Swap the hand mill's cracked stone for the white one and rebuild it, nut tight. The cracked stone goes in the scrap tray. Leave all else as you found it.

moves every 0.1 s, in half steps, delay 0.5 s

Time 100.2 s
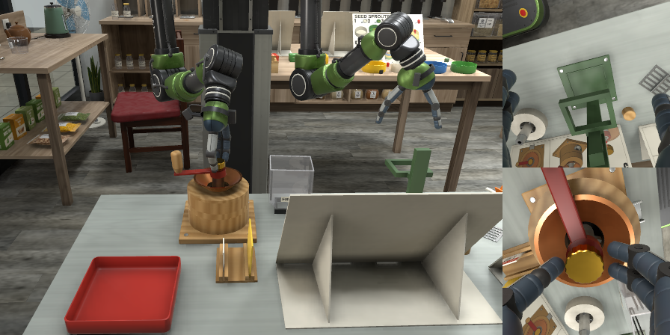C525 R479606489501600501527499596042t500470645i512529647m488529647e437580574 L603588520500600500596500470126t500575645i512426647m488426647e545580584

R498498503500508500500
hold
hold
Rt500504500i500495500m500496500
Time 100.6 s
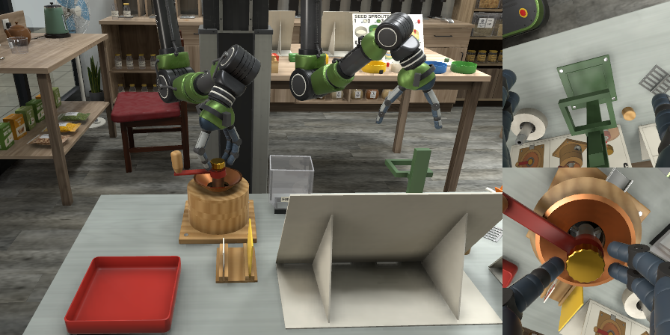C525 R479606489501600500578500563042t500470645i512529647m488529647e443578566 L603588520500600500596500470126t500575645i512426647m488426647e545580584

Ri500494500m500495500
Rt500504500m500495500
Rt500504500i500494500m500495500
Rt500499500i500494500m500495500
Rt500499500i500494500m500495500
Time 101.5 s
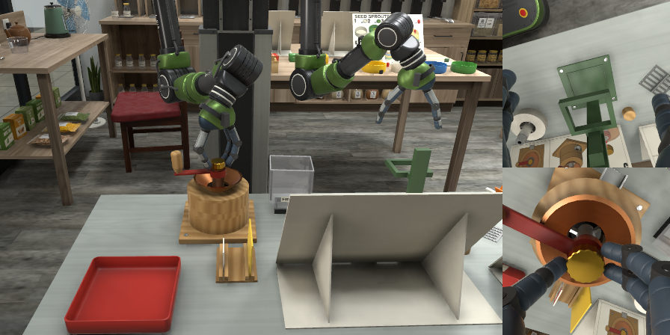C525 R479605489500600500582500557031t500474645i512522647m488523647e444578565 L603588520500600500596500470126t500575645i512426647m488426647e545580584

R497498501500498500500t500515495i500488496m500489496
R499498502500488500500
R499498502500476500500
R499498502500460500500
R499498502500446500500
R499498502500436500500
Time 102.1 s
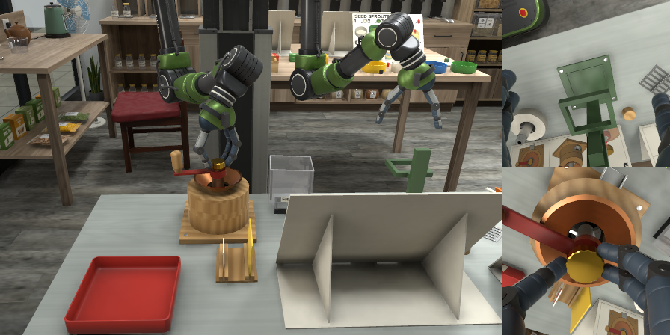C525 R479606489500600500582500557027t500475645i512519646m488520646e444578565 L603588520500600500596500470126t500575645i512426647m488426647e545580584

R499498502498432499500
R499498502498430499500
R499498502498430499500
R499498502498430499500
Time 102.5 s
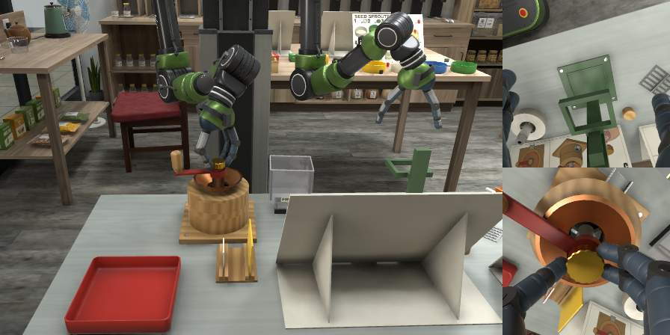C525 R479606489500600500572500570027t500475644i512519646m488520646e443578566 L603588520500600500596500470126t500575645i512426647m488426647e545580584

R499498502498430499500
R500498500498436499500
R502498501498442499500
R502498501498452499500
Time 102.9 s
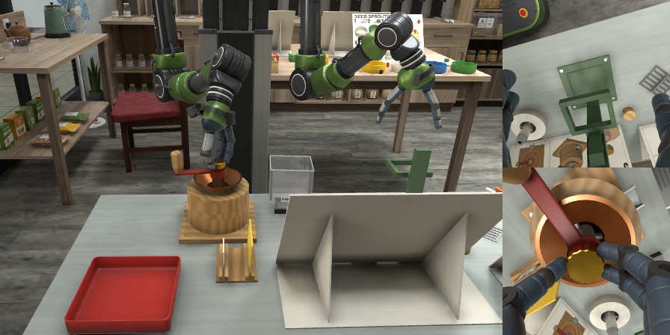C525 R479606489500600501539499592027t500475644i512519646m488520646e439579571 L603588520500600500596500470126t500575645i512426647m488426647e545580584

R500498500498462499500
R500496500500476500500
hold
R501494503
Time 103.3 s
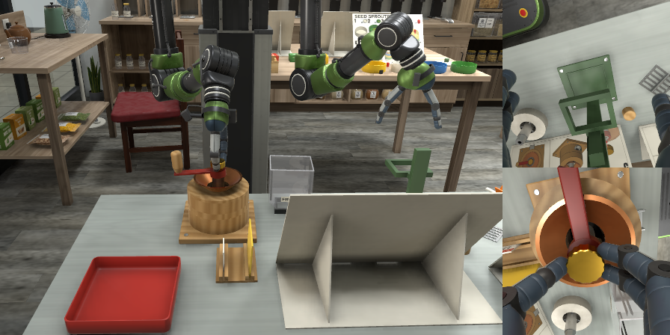C525 R479606489500600501500499600027t500476644i512519646m488520646e436580575 L603588520500600500596500470126t500575645i512426647m488426647e545580584

hold
hold
hold
hold
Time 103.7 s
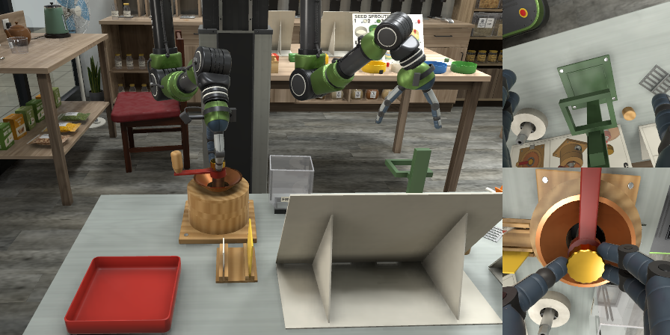C525 R479605489500600500479500598027t500476644i512519646m488520646e435580576 L603588520500600500596500470126t500575645i512426647m488426647e545580584

R499498502
R499500502t500510497i500490497m500492498
Rt500503499i500497499m500497499
Rt500499500i500501500m500501500
Rt500498500i500502500m500502500
Rt500497500i500503500m500503500
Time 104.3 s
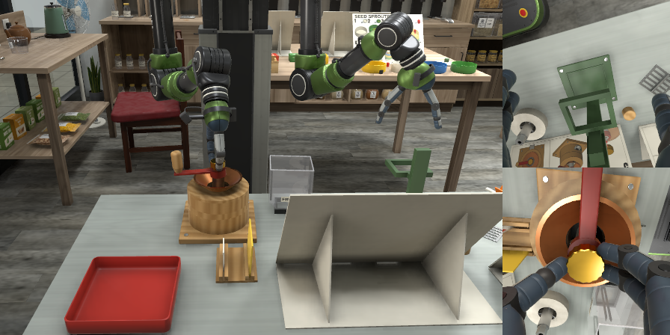C525 R479605489500600501479499598027t500476644i512519647m488520646e435580576 L603588520500600500596500470126t500575645i512426647m488426647e545580584

Rt500496500i500504500m500504500
Rt500495501i500509500m500507500
Rt500498501i500507500
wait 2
R499498502500504500500
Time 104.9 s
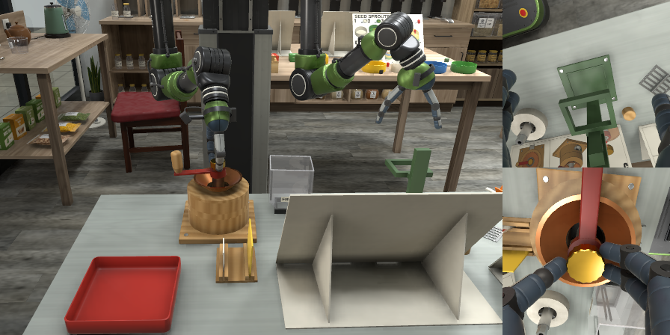C525 R479605489500600500479500598032t500473645i512522647m488522646e435580576 L603588520500600500596500470126t500575645i512426647m488426647e545580584

R499498502498522499500
R501498503500548500500
R501500503500580500500
R501500503500606500500
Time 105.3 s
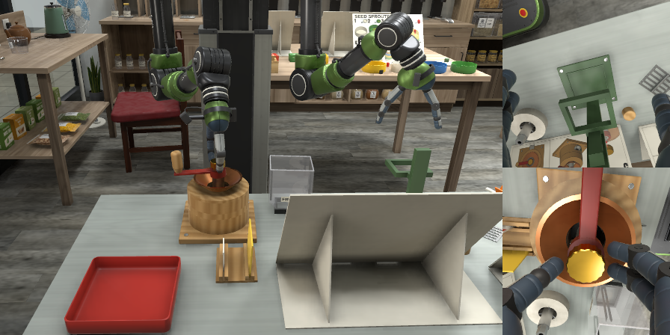C525 R479606489500600500479500598042t500469645i512529647m488528646e435580576 L603588520500600500596500470126t500575645i512426647m488426647e545580584

R500500500500622500500
R501498498499626502500
R498496499499610502500
R500496500499588502500
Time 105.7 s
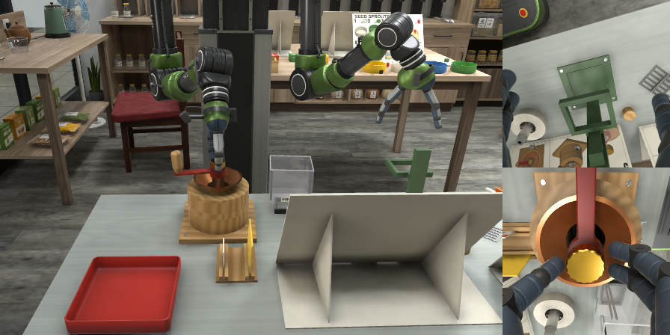C525 R479606489500600500490500599042t500470645i512529647m488529646e435580576 L603588520500600500596500470126t500575645i512426647m488426647e545580584

R499498502499554502500
hold
hold
hold
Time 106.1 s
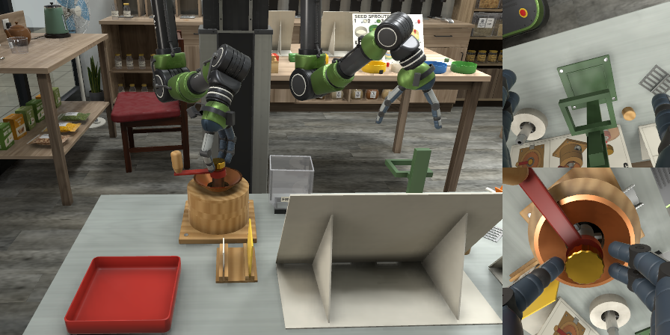C525 R479606489501600501553499585042t500470645i512529647m488529646e440579570 L603588520500600500596500470126t500575645i512426647m488426647e545580584

hold
Rt500504500i500495500m500497500
Rt500505500m500496500
Rt500505500i500495500
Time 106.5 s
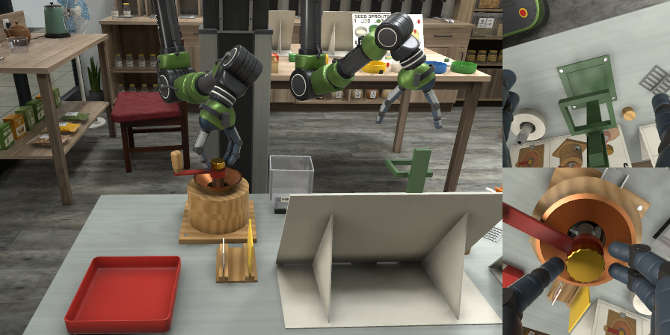C525 R479606489500600499582500558042t500470645i512529647m488529646e444578565 L603588520500600500596500470126t500575645i512426647m488426647e545580584

Rt500505500i500495500m500496500
Rt500499500i500495500m500496501
Rt500499500i500495500m500496501
Ri500495500m500496500
Ri500498500m500494500
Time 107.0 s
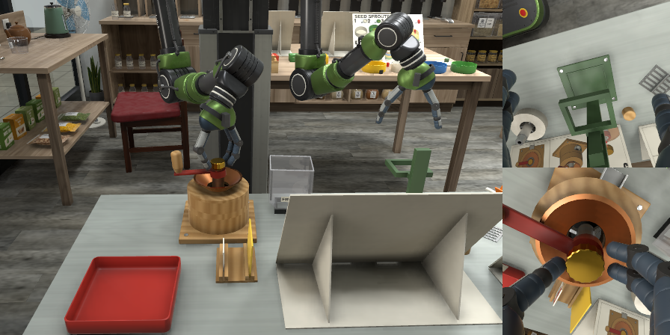C525 R479606489500600500582500558037t500472645i512526647m488527646e445578565 L603588520500600500596500470126t500575645i512426647m488426647e545580584

Ri500500499m500494500
R497498501500490500500m500495500
R497498501500476500500t500506498i500494498m500497498
R497498501500458500500t500512497i500490498m500493497
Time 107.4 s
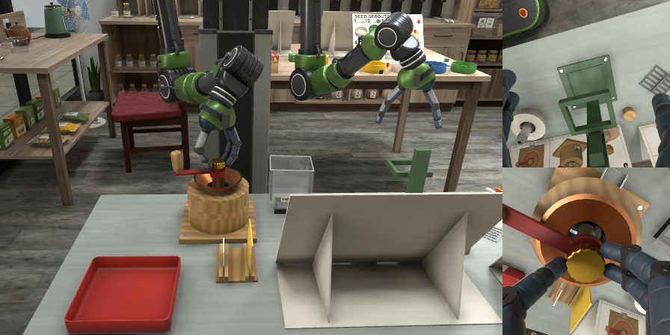C525 R479606489500600500582500558032t500473646i512521647m488522647e445578565 L603588520500600500596500470126t500575645i512426647m488426647e545580584

R496498502500446500500t500513496i500489497m500492496
R496498502498438499500t500510497
R496498502498432499500m500492497
R497498501498430499500t500511497i500489497m500491497
R497498501500430500500t500512496i500488496m500490496
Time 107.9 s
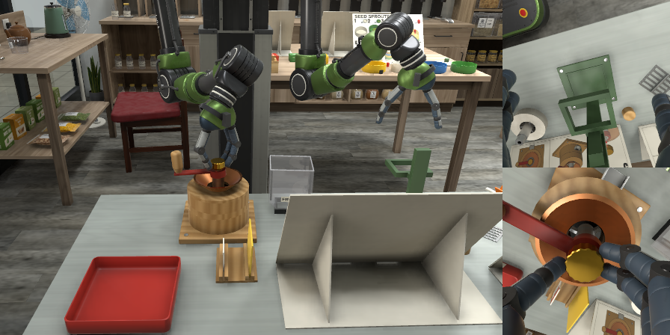C525 R479605489500600500579500562030t500473646i512521646m488519647e444578565 L604588520500600500596500470126t500575645i512426647m488426647e545580584

R497498501500430500500t500514495i500487496m500489496
R497498501498430499500
R497496501498434499500
R497496501498440499500t500513496
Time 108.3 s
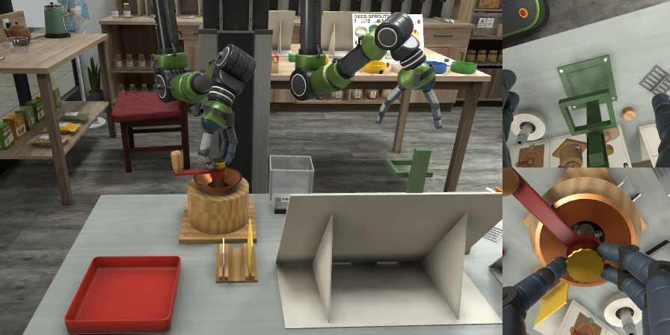C525 R479606489500600500553500585027t500475645i512519646m488519646e441579570 L603588520500600500596500470126t500575645i512426647m488426647e545580584

R497496501498450499500
R497496501498462499500
R497494501498476499500
hold
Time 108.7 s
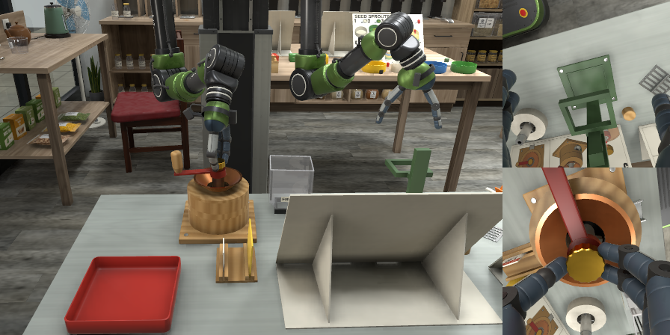C525 R479606489500600501515499599026t500476645i512519646m488519646e437580574 L603588520500600500596500470126t500575645i512426647m488426647e545580584

R499494502
hold
hold
hold
